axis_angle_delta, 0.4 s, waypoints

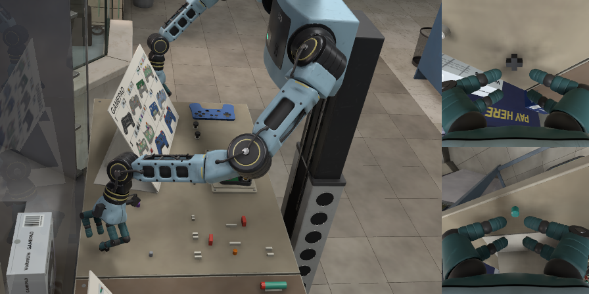R 425 -363 15, 9 23 -97, -94 33 0, 22, tips 19 -19 109, 19 19 109, -19 19 109, -19 -19 109. L 570 334 30, 25 21 -94, -64 77 0, 36, tips 19 26 111, 19 -26 111, -19 -26 111, -19 26 111. Base. Camera 520 1326 1069, -18 -79 -58, -98 13 12

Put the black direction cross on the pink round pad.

right position: -0.1 0.0 0.0; rotation: 0.96 0.01 0.26 0.1; gripper: 2.2; thumb: 0.0 0.0 0.0; index: 0.0 0.0 0.0; middle: 0.0 0.0 0.0; ring: 0.0 0.1 0.1
left position: 0.9 0.4 -0.2; rotation: 0.44 -0.78 0.45 1.0; gripper: 3.6; thumb: 0.0 0.0 0.0; index: 0.0 0.0 0.0; middle: 0.0 0.0 0.0; ring: 0.0 0.0 0.0
base: 0.0 0.0 0.0
